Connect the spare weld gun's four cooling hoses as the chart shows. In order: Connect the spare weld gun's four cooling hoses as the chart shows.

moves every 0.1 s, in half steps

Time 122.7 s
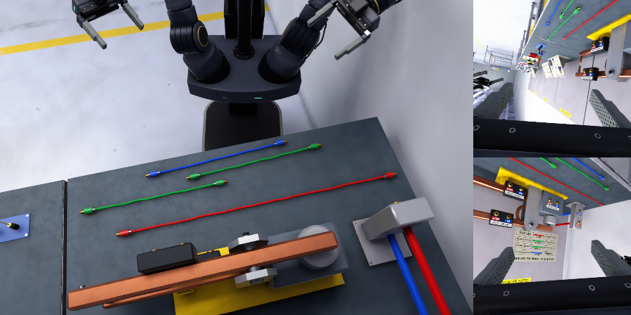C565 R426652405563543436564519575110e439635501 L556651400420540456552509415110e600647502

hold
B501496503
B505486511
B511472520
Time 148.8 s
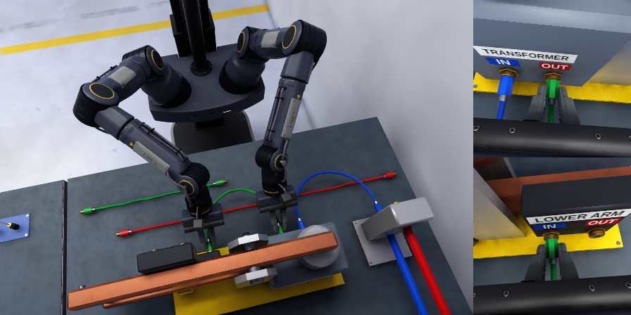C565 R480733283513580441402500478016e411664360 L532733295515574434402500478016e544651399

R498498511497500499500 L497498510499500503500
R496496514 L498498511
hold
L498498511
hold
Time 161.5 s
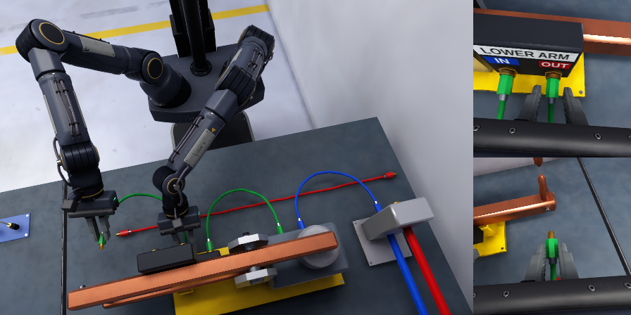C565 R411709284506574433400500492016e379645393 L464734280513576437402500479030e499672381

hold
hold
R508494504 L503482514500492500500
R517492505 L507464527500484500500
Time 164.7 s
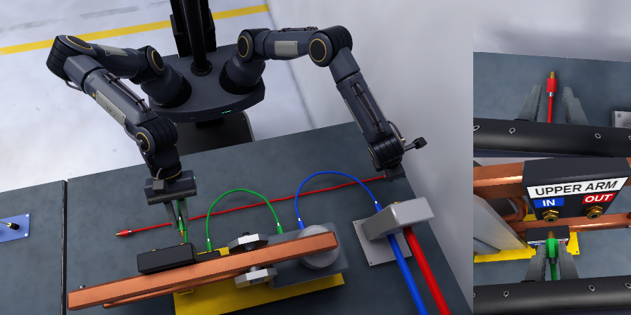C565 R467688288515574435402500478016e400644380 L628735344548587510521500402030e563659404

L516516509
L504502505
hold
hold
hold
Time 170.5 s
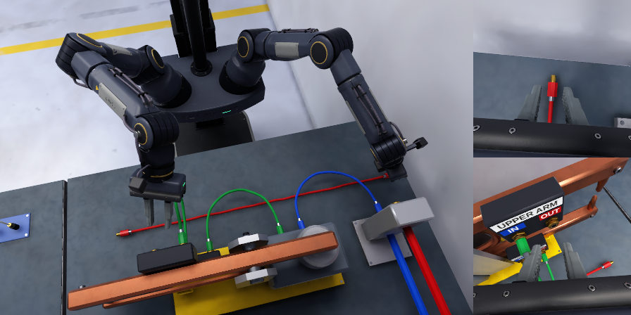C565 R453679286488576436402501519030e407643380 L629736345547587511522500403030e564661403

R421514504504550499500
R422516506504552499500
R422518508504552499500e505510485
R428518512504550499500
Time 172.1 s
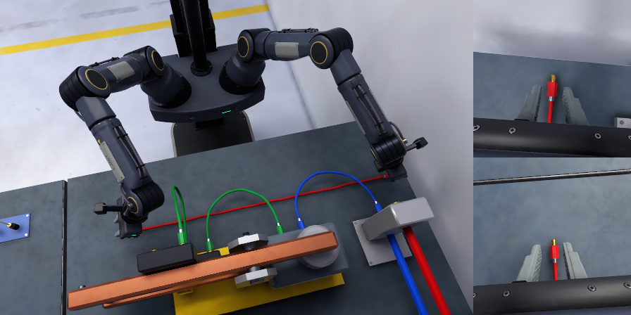C565 R412732295444582487476499597030e406657367 L629736345547587511522500403030e564660403

R495546504499504498500
R497522503
hold
hold
R499498503
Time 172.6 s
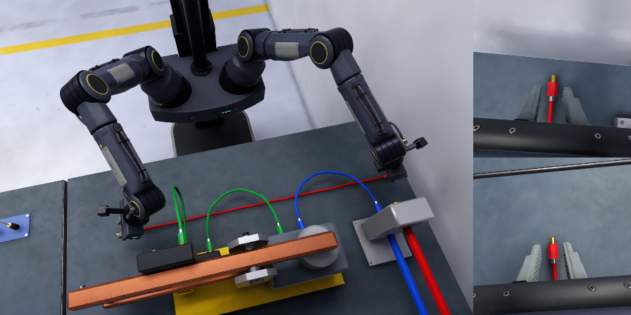C565 R411736295444582487478500597030e406659365 L629736345547587511522500403030e564660403

R499502503 L499500503
R498512501 L501512502
R498526501 L503526501
R498542501498502501500 L502542499
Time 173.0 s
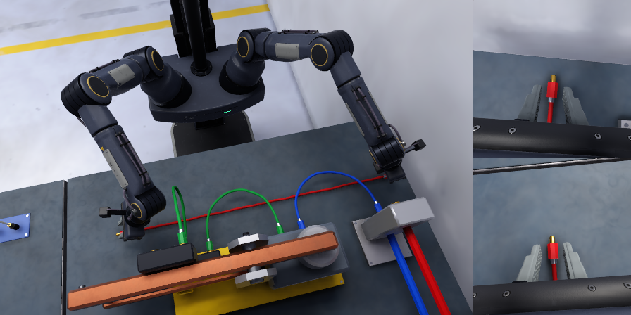C565 R411741295444582487478500598030e406660364 L629741344547587511522500403030e564662403

R499550503 L501550502
R501542502 L501542502500500500500
R499526503 L499526503
R499512503 L499512503
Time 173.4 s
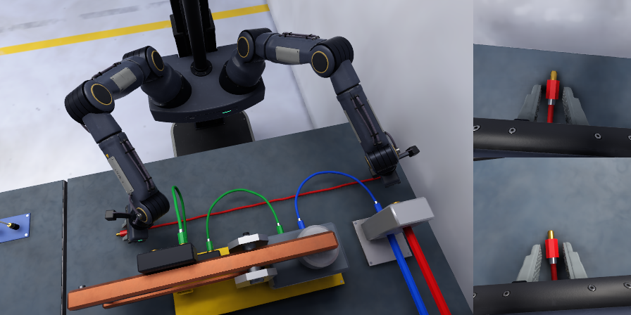C565 R411749296444582487479500598030e407663361 L629749344547587511522500403030e565665400

hold
hold
R501498502500500500470 L499498503500500500470
hold
hold
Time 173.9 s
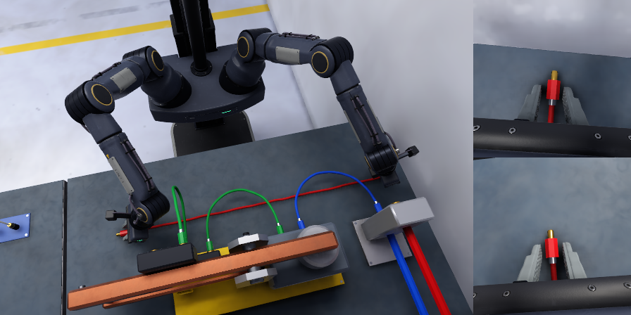C565 R411749296444582487479500598022e407664361 L629749345547587511522500403030e565665400

hold
hold
hold
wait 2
R501480504500494500500 L494482502500506500500
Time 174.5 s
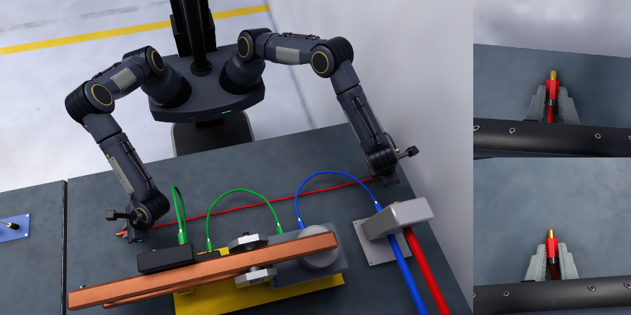C565 R411749295444582487479500598016e407664361 L629749345547587511522500403016e565665400

R503460508500486500500 L491468503500514500500
R504434518499472498500e473456539 L483464512498526501500
R505420526499460498500e463442557 L476470523499538503500
R505410532500454500500e461434571 L473476531501544502500
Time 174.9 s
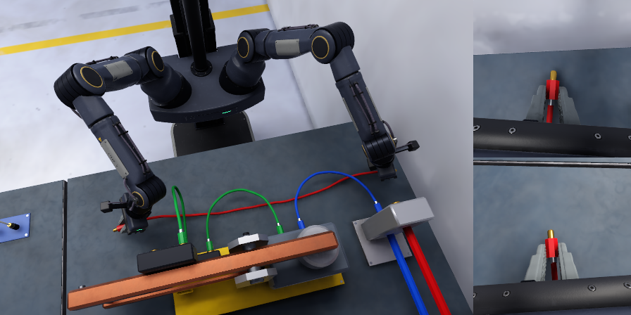C565 R412736299448582476459501591016e402654370 L626743347548588502503500400016e564656408

R507408533502450499500 L471482531500546500500
R516406526502448499500 L469478521500550500500
R527406516500448500500 L470468506500552500500
R540406499500448500500 L472458486500552500500
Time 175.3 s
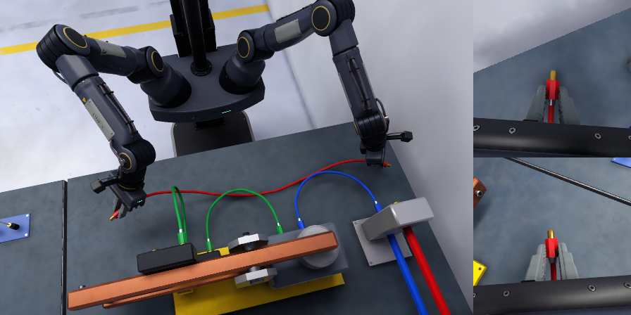C565 R415719304458582461432500573016e395641387 L621739351547587487472500404016e563647421

R550406485500448500500 L470450470501554502500e513488542
R559406475500448500500 L472442455501554502500e515498531
R567406468500448500500 L474436443500554500500e515504518
R570410465500450500500 L472430438500552500500
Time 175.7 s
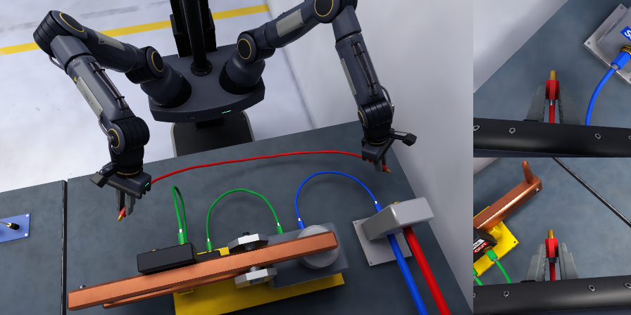C565 R429696299479582447407500537016e394639392 L614726342536588468433500426016e566645428

R572412462500450500500 L470430438500552500500
R572426464500448500500 L471434440498554501500
R567448466498450501500e508524461 L474442443498552501500
R552488467497456499500 L480458450500546500500
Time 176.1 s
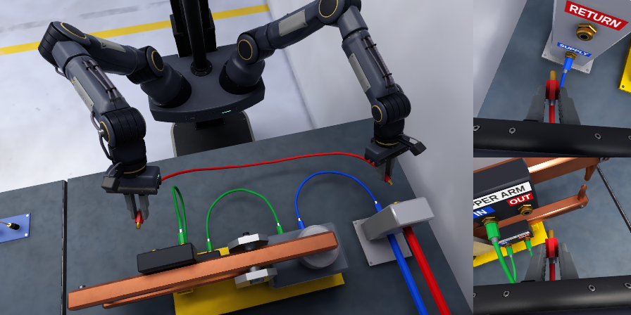C565 R445680291500582443400500499016e396642385 L608712328520588456409500458016e569649427

R534524469499462498500 L485472457500540500500
R520536478500472500500 L491486469500526500500
R507532489500486500500 L497496486499514498500
R501518497500494500500 L499498496
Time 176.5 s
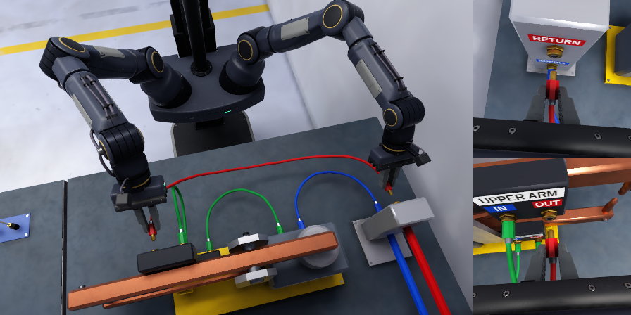C565 R450686285512582444402500479016e395646380 L606709321511588453403500477016e572654422

hold
hold
hold
hold
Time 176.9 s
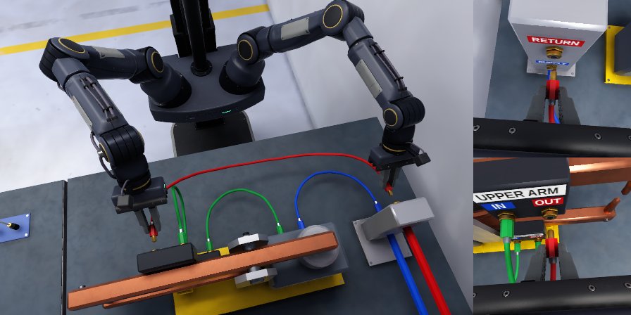C565 R450687285513582444402500478016e395646380 L607709321511588453402501478016e572654422

hold
hold
hold
hold
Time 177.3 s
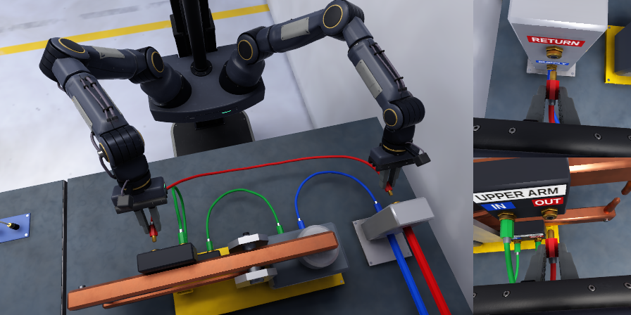C565 R450687285513582444402500478016e395646380 L607709321511588453402501478016e572654422

hold
hold
R498498501 L500498500
R499498496497498499500 L501498496498502501500
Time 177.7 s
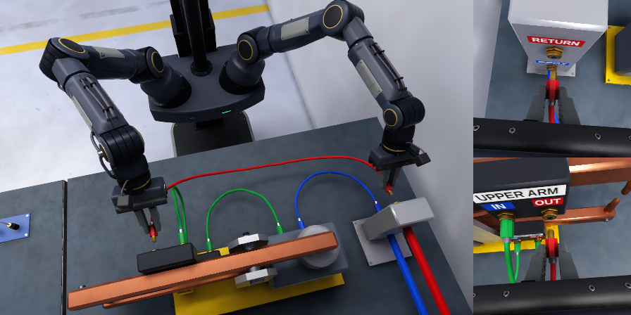C565 R450687285513582444402500478016e395647380 L607709321511588453402501478016e572654422

R499498492 L502498493
R501498491 L504498492
R501498491 L501498491
R501498491 L501498491
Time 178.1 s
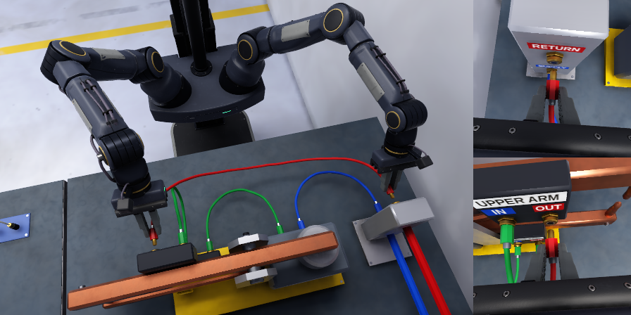C565 R451687283513581444403500477016e396648378 L607709318510587452402500479016e573656420

R501498491 L501498491
R501498491 L502498493
R499498492 L502498493
R500498494 L501498491
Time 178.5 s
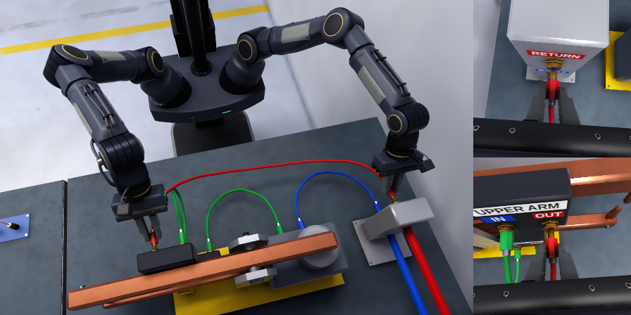C565 R451687280513581444403500477016e397649377 L608709316510587452402500479016e573657417

R501498491 L501498491
R501498491 L501498491
R500498489 L502500489
R502498487497500499500 L502500487
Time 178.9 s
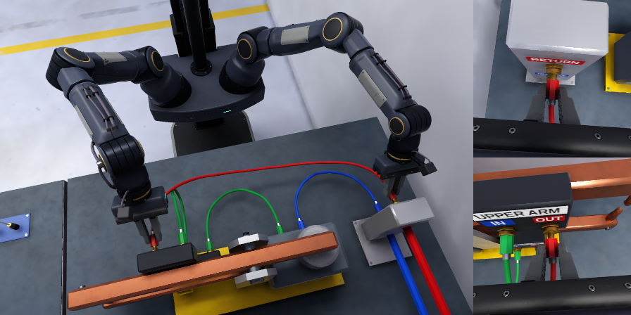C565 R451687279513582444403500477016e398650375 L608709315510588453402500479016e572659415

R503500484496500499500 L504500486497500499500
R503500484496500499500 L502500487
R504500482 L503500484495500498500
R503500478495500498500 L504500480
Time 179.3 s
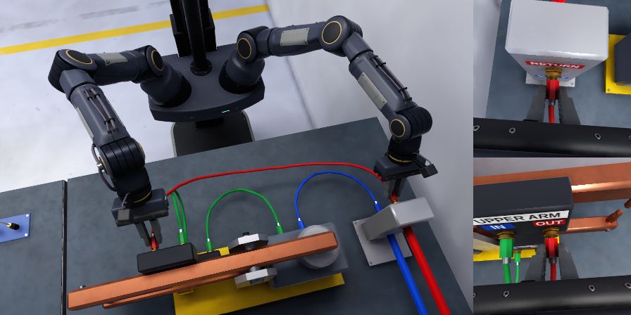C565 R452687278513582444403500478016e400651373 L609709313511587452402500479016e572661413

R504500475493500498500 L505500477
R504500475 L505500473
R504500475 L504500480496500499500
hold
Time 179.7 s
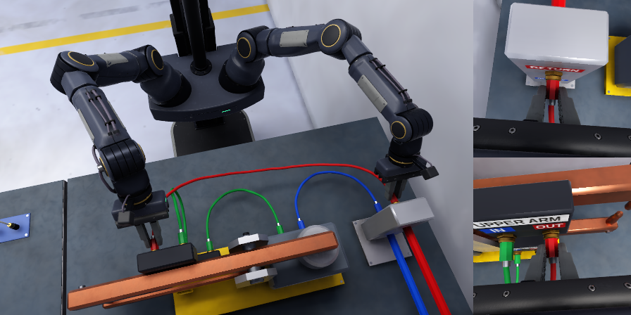C565 R452687277513582444403500478016e401652372 L609709312511587453402500479016e572662411

R500504494500500500500 L501504496500500500500
hold
hold
hold
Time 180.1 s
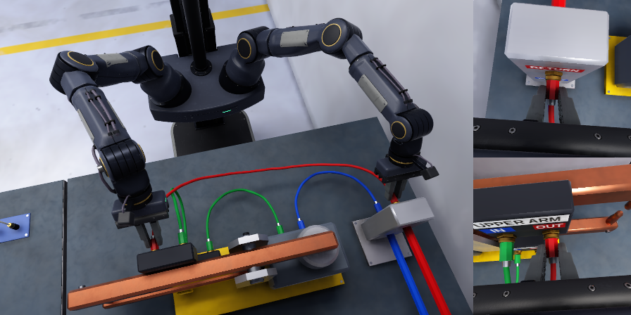C565 R452687277513582444402500478016e400651373 L609709312511588453402500478016e572661411

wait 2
R499502503 L499502503
R498500511 L497502510
R496500514 L496500512
hold
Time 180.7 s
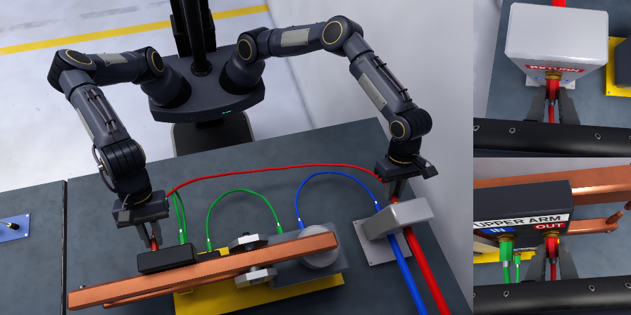C565 R452687277513581443402500478016e399650375 L609709312511587452402500478016e572659414

hold
R498500507503500501514 L498500505501502502514
R499500503 L499500503
L498500501502500499500
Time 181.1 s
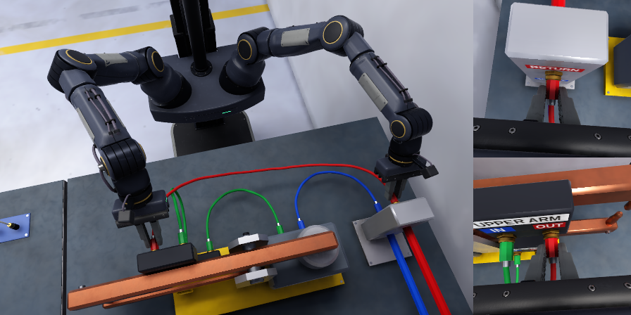C565 R452687277513581443402500478016e399650374 L609709312510587452402500479017e572660414

hold
L499498503500500500500
L499500503
hold
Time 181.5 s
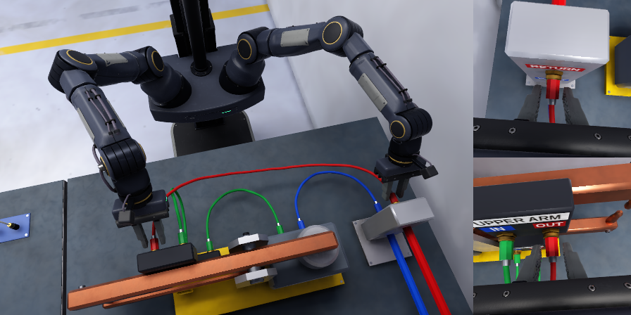C565 R452687277513582444402500478030e400650374 L609709313511587452402500479030e572660413

hold
hold
R496482512 L496482514
R493464528 L493464528
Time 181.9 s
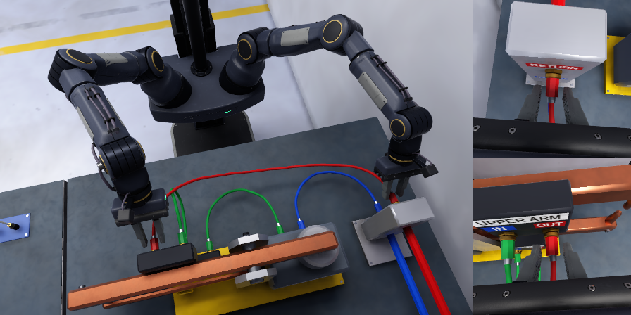C565 R452685278513582444402500478030e399650375 L609707314511587452402500479030e572659414

R482446553 L491446554
R473438575 L489438578
R467438594 L488436599
R462446602 L489444608
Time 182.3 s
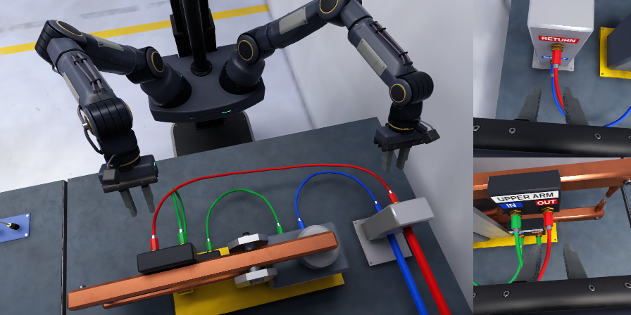C565 R447674292513581443402500478030e394641388 L607696328511587452402500478030e569648429

R460454603e464462597 L491454609
R463462593 L491462601
R470474572 L493472577
R481482549 L495482553
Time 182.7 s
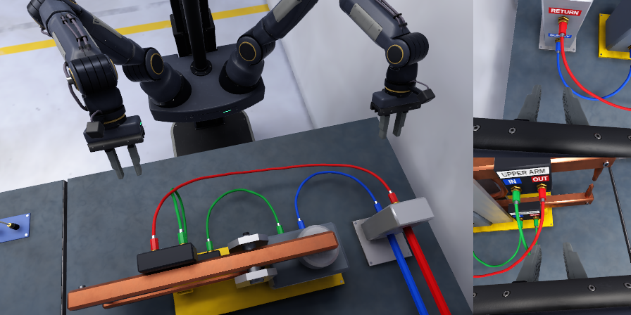C565 R439665313513581443402500478030e388633409 L605687351511587452402500479030e562638447

R490492525 L498492526
hold
hold
R499498503499500498500 L499498503
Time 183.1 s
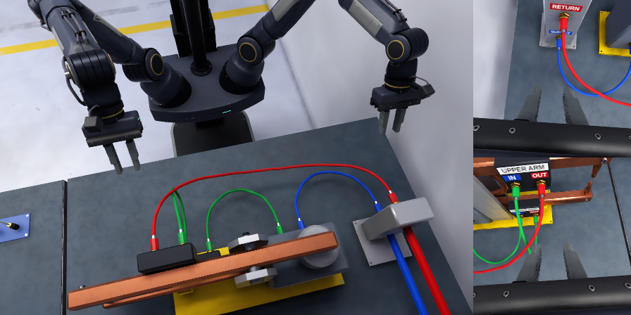C565 R438665315513582444402500478030e389632412 L605687352511587452402500479030e560636449

hold
hold
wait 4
L499500504
hold
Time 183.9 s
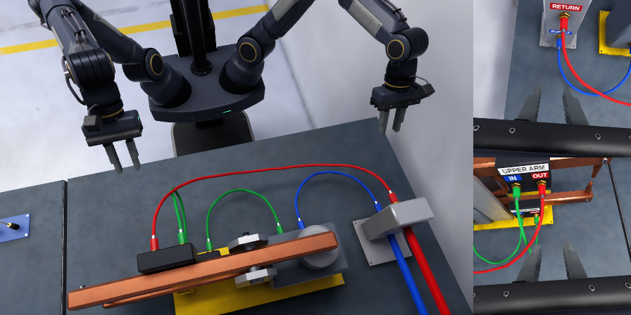C565 R438665315513581443402501478030e389632413 L605687353511587452402500479030e560636449

L499498503
hold
hold
hold
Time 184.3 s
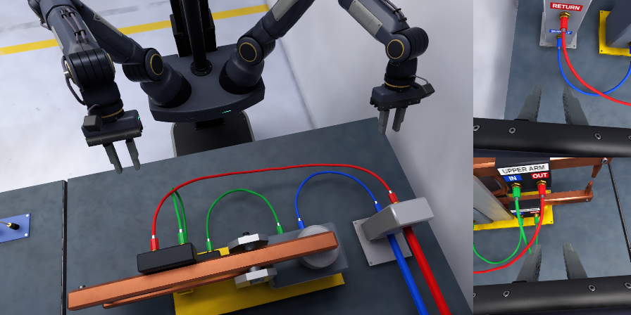C565 R438665315513581443402501478030e389632413 L605687353511587452402500479030e560636449

hold
hold
hold
hold
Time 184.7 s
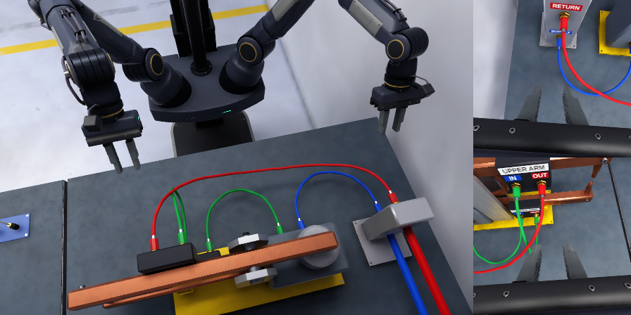C565 R438665315513581443402501478030e389632413 L605687353511587452402500479030e560636449

done
